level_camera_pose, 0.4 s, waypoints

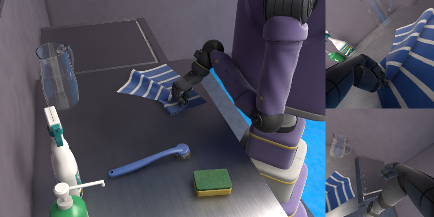R 78 322 1165, 0 100 0, -87 0 49, 83, tips 17 -11 104, 26 92 107, 7 92 107. L 71 718 958, 0 100 0, 89 0 45, 0, tips 17 -33 106, 26 -44 107, 7 -44 107. Camera 743, 0 62 78, 100 0 0
R519581541500600500413500549083t500500500i500500500m500500500 L518679489500600500589500545000t500500500i500500500m500500500

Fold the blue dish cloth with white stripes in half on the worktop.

L518677489500600500589500545020t500516500i500480500m500478500
